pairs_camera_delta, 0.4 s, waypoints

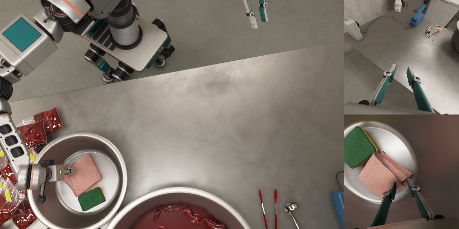R -439 237 1157, 8 14 99, -99 13 6, 36. L 323 -351 1038, 40 71 58, -80 58 -15, 36. Camera 1219, 0 -25 -97

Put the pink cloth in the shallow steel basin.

R: position x=+8 y=-1 z=+2 rotation rx=-0.5 ry=-3.3 rz=+0.9 grip=-9 | L: position x=+0 y=+0 z=+0 rotation rx=-0.1 ry=+0.1 rz=+0.0
